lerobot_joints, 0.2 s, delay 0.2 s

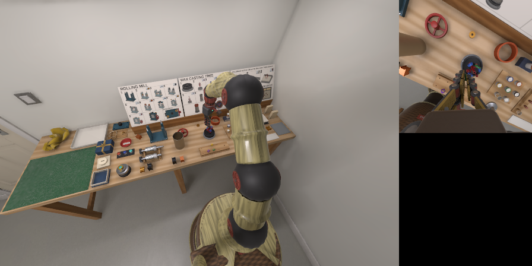R joints 9 24 23 81 0 52 -38, 662 -94 160, 0 0 -100, 49 -87 -1, 4. Torso joints 255. Camera 51 167 890, 59 -19 -79, -30 -95 0
{"j1.pos": 8.6, "j2.pos": 23.9, "j3.pos": 22.9, "j4.pos": 81.2, "j5.pos": 0.4, "j6.pos": 51.8, "j7.pos": -38.3, "grip.pos": 3, "t1.pos": 255.0}

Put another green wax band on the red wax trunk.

{"j1.pos": 8.9, "j2.pos": 24.9, "j3.pos": 22.9, "j4.pos": 80.6, "j5.pos": 0.3, "j6.pos": 51.5, "j7.pos": -37.9, "grip.pos": 0, "t1.pos": 255.0}
